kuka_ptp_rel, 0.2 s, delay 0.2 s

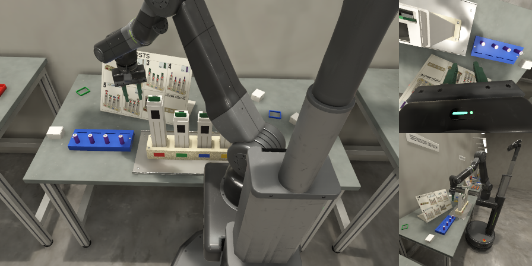R joints -56 43 81 0 56 38, 413 400 242, 0 -1 -100, -30 95 -1, 38. Torso joints 499. Base. Camera -431 152 926, 70 0 -72, 2 -100 2

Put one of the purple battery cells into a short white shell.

PTP_REL {A1 -1.82, A2 5.49, A3 -1.12, A4 0.43, A5 -4.03, A6 6.41}
